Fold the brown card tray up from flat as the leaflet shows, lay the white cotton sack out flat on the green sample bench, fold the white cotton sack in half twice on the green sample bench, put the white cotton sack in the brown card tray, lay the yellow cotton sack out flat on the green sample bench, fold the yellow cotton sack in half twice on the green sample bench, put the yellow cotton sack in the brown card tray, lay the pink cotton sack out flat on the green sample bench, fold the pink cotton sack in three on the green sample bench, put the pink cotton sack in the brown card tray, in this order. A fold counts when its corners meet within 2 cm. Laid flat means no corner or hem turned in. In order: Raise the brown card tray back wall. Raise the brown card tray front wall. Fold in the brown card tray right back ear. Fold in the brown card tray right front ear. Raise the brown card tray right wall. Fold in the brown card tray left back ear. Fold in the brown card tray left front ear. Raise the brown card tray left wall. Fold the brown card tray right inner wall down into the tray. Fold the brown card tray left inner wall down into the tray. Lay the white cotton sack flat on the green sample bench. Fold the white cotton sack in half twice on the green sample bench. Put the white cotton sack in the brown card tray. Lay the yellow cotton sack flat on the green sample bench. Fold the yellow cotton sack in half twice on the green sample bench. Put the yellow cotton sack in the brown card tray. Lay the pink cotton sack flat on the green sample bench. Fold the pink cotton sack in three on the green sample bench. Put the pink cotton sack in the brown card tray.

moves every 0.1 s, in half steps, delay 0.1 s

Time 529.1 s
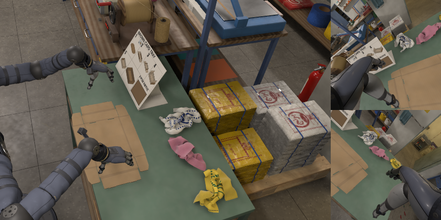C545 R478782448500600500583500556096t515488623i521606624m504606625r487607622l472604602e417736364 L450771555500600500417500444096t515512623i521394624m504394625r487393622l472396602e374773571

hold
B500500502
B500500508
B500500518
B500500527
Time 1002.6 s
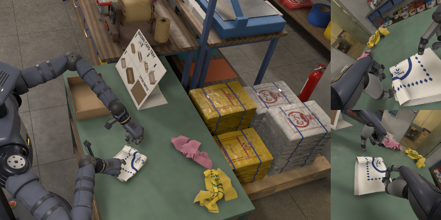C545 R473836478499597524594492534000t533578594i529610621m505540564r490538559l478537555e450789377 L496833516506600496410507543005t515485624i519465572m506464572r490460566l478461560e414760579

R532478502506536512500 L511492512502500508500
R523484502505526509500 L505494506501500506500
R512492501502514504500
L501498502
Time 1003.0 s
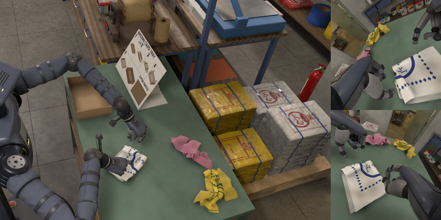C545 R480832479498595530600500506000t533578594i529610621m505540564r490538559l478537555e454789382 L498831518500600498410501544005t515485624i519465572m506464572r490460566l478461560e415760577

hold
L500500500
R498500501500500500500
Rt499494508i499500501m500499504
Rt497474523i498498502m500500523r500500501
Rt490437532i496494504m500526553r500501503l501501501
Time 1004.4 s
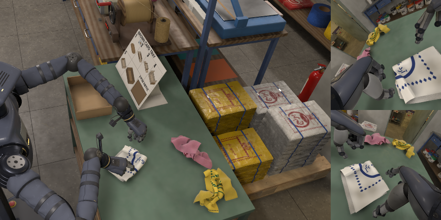C545 R480831479498595530600500504096t515489623i524605624m506606625r490540566l478538559e454790382 L498831518500600498410501544005t515485624i519465573m506465574r490460566l478461560e416760577

Rt500516501i500486500m500487500 Li504461546
Rt500513500i500488500m500488500 Li503463521m501472515
Ri500494500m500488500 Li501484503m501490502
Rt500507500i500494500m500494500
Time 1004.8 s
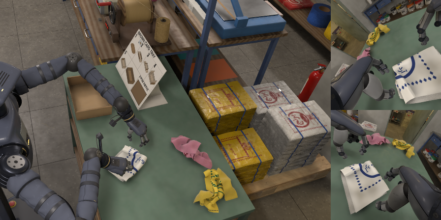C545 R480831479498595530600500504064t515508624i524586625m506588625r490540566l478539559e454790382 L498831518500600498410501544048t515487624i523424625m506423624r490460566l478461560e416760577

Ri500495500m500495500 Li500497500
Rt500504500i500497500m500499500
Rt500501500i500498500m500498500
Rt500506500i500497500m500497500l501500500
Rt499500500i500499500m500498500
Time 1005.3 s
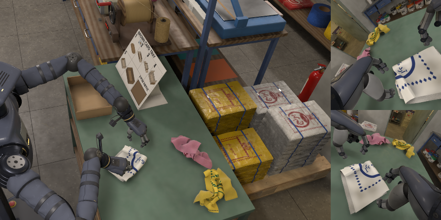C545 R480831479498595530600500504053t515514624i524581625m506582625r490540566l478539559e454790382 L498831518500600498410501544052t515487624i524420625m507420625r490460566l478461560e416760577

hold
Rt500497500
hold
Rt500499500
R505504502500504500500t500503500i500499500m500499500 L505504493501504502500t500497500i500501500m500501500
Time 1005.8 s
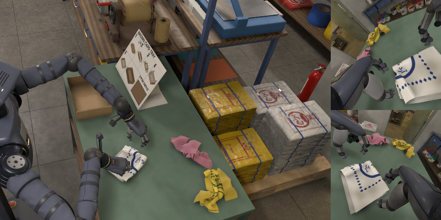C545 R480831479498595530600500504052t515514624i524580625m506580625r490540566l479539559e454790382 L498831518500600498410501544052t515487624i524420625m507420625r490460566l478461560e416760577

R517512503498514501500t500510499i500495500m500495499r500501498l500500499 L516512478500512504500t500489499i500505500m500505499r500500498l501500499
R530524502495524503500t500504500i500498500m500498500r500501500l500500501 L529524460498522505500t500496500i500502500m500501500r500500499l501500500
R542534503493534504500t500498500r500500501l500500501 L541538443496532509500t500502500r500500501
R542540503493534504500e521516545 L540544442496532509500r500500501
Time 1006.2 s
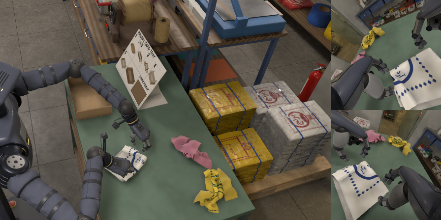C545 R485835479501596528600502491043t515519624i524577625m506577625r490541565l479539559e456791386 L503835512496600498416498554043t515480624i524423625m507422625r490460565l479461559e419766572

R530542502495524503500t500497500i500501500m500501500 L527544457496524506500
R516540501496514502500 L515540477498514501500t500501500
R503540501 L504540491
R501536502 L500536500
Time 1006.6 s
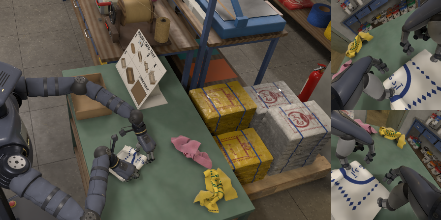C545 R490844480503597524597504475048t515515624i524578625m506578625r490540566l479539560e459795393 L508844504491600496426496567048t515485624i524422625m507421625r490460566l479461560e425780558

R500528500 L499528503
R500518500 L501518502500500500500
R500508500
hold
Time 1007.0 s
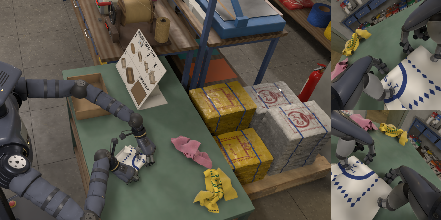C545 R491850480503597524597503475048t515515624i524578625m506578625r490540566l479539560e458798393 L508850504491600496426496567048t515485624i524422625m507421625r490460566l479461560e425784556

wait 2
L500500500
hold
R498502501
R498504501
R500504500 L500502500
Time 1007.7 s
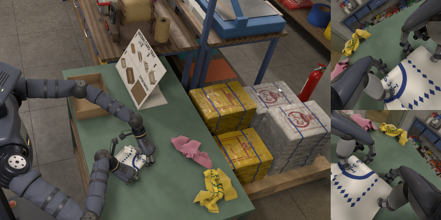C545 R491850480503597524597503475048t515515624i524578625m506578625r490540566l479539560e458799393 L508850504492600496425496567048t515485624i524422625m507421625r490460566l479461560e425784556

R500504500
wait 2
Rt500503500i500498500m500499501 Lt499497500i500502500m500502500
R496504502t500505500i500495500m500496501 L498500501t500495500i500505500m500504500
R495504503 L496500505m500504500
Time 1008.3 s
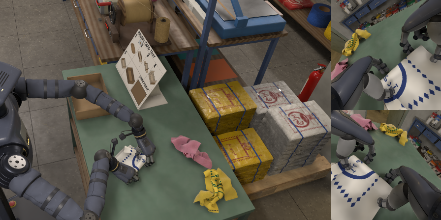C545 R491850480503597524597503475046t515516624i524577625m506578625r490540566l479539560e458799394 L508850504492600496426496567046t515484624i524423625m507422625r490460566l479461560e425785556

R492504502t500504500i500495500m500495500 L494500505t500496500i500504500m500504500
R490504503t500504500i500495500m500495500 L494500505t500496500i500504500m500504500
R492504502t500504500m500495500 L496500505i500504500m500504500
R492504502t500503500i500495500m500495500 L496500505t500497500i500504500m500504500
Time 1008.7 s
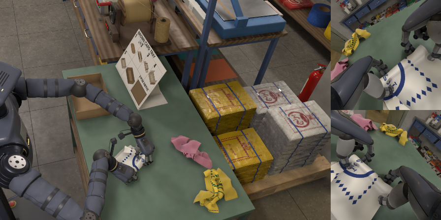C545 R489850480503597524597503475034t515522624i524571625m506572625r490540566l479539560e458799394 L506850505492600496425496567035t515478624i524429625m507428625r490460566l479461560e425784558

R492504502t500503500i500495500m500495500 L496502505t500497500i500504500m500504500
R490504503t500503500i500495500m500496500 L496502505t500497500i500504500m500504500
R490504503t499503500i500495500m500496500 L494500505t500497500i500504500m500504500
R492504502500500500500t499503500i500495500m500496500 L494500505t500496500i500504500m500504500
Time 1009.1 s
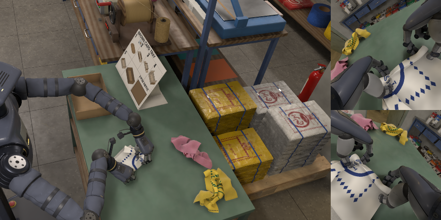C545 R488850480503597524597503475026t516526624i524566625m506567625r490540566l479539560e458799394 L506850506492600496425496567028t515475624i524433625m506432625r490460566l479461560e424784560

R493504504t499503500i500495500m500496500 L496502505i500504500m500504500
R493504504t499503500i500495500m500496500 L496502505t499496500i500504500m500505500
R492504502t499503501i500495500m500496501 L494502505t499496500i500504500m500505500
R490504503t499503501i500494500m500496501 L494502505t500496500i500505500m500505500
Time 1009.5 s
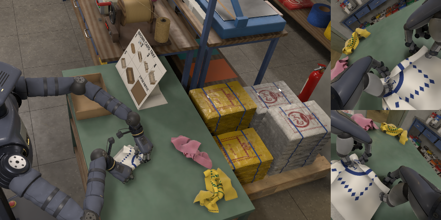C545 R487850481504597525597503475015t516531624i524560626m506561625r490540566l479539560e458800394 L504850507492600496426496567019t515471624i524438625m507437625r490460566l479461560e423784562

Rt499503500i500494499m500496500 Lt500495500i500505500m500506500
R496506502t499505500i500493500m500495500 Lt500495500i500505500m500506500
Rt499506499i499493499m500494499 Lt500495500i500506500m500507499
Rt499507499i499492498 Lt500494500i500506500m499507499
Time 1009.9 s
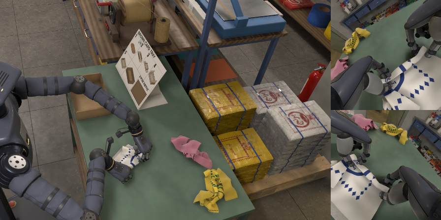C545 R486850481504597525597503475009t516533625i525555627m506558626r490540566l479539560e458800395 L504850508492600496425496567011t515468625i524443626m507441627r490460566l479461560e423784563

Rt499503499i499495498m500494499 Lt500493500i500507500m499508499
Ri499496499m500494500 Lt500492499i499508499m499508499
Lt499496499i499508498m500508498
Ri499497499m499493499 Lt500492498i499505499m500505498
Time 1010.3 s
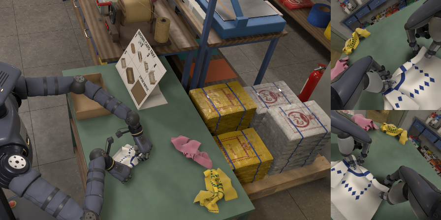C545 R486850481504597525597503475006t516532625i525553626m507554626r490540566l479539560e458800395 L504850507492600496425496567003t516466626i525448626m506446627r490460566l479461560e423784563

Rt499505499i499496499m499497499 Lt500484496i498506498m499508496r500500498l500500499
R496506502t500513497i498493498m499494497r500500498l500500499 L499502503t501476492i497509497m499511494r500500497l500500497
R496502502t501521493i497489496m499491495r500500497l500500497 L499500503t502471488i496512495m498514492r500500497
R495494503t502528489i496486494m499488493l501500497 L496492505m498514492r500500497l501500497
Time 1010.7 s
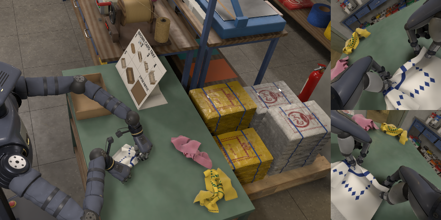C545 R486850481504597525597503475004t516533625i524551626m506552626r490540565l479539559e458800395 L504850508492600496425496567000t516463626i525450626m507447627r490460564l479460558e423783563

R486474507r500500497 L488472508t502473489r500500497
R480458513t501523491i495488495m499489494r500500497l501501497 L482458514r500500497l501499498
R480458513t501525490m498488494 L482456514r500500497l500500498
R486468507t501526490i493488495r500500497l500500498 L485468510l500500498
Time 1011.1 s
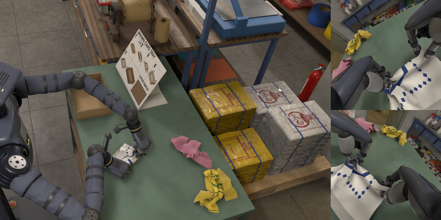C545 R483844483504597525597503475000t517535625i526550626m508550625r491540562l479540555e459799396 L501844509492600497425496567000t516462625i525450626m502453624r490460560l479460555e421780567

R493484504t501522492i495488495m498490495r500500497l500500498 L493482504r500499497l500500498
Rt500515496i497491497m500494497l500500498 Ll500499498
Rt500514496r499501497l500501498
Ri497492497 Lr500499499l500499499
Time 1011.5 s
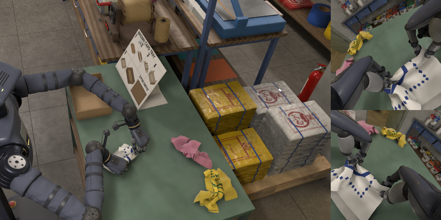C545 R481841484503597524597503475001t516535625i525551626m507550626r491540558l479540553e460798398 L499841510492600496425496567000t516461625i525450626m502453624r490459557l479459552e420777570

Rl500501499 Ll500499499
R502502499r500502499l500501499 L502502499r499499499
R504506498 L504508498r499499499
R506512495l500501499 L507514496
R510520493r500501499 L511520495r500499499
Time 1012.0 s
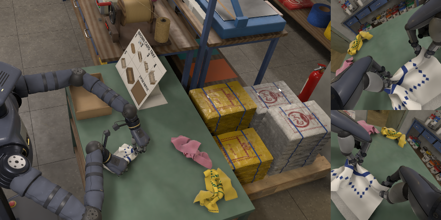C545 R482842484503597524597503475001t516535625i525551626m507550626r490542556l478541551e460798398 L500841510492600496426496567000t516461625i525450626m502453624r490458556l478458551e421778570

R512524492 L512524492
R512526492 L512526492
R512524492e495500491 L512526494
R510518493 L509520495
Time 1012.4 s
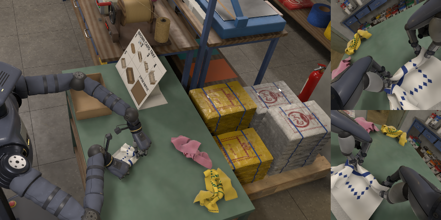C545 R484846482503597524597503475001t516535625i525551626m507550626r490543556l478542551e459800396 L502846509491600496426496567000t516461625i525450626m502453624r490457556l478458551e422782566

R506512495 L507514496
hold
hold
R500500500
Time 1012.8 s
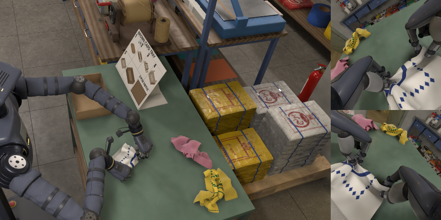C545 R485849481503597525597503475001t516535625i525551626m507550626r490543556l478542551e458800395 L504849508491600496425496567000t516462625i525450626m502453624r490457556l478458551e423784563

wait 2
Rt500509497i499497499m499500499r500500501l500499501
R500498500t499493500i501516503m500516501r500499504l501499503
R500496500t499478499i500528500m499525500r500498508l500499505
R500494500t499474500i499527500m500528500r500498505l500498505
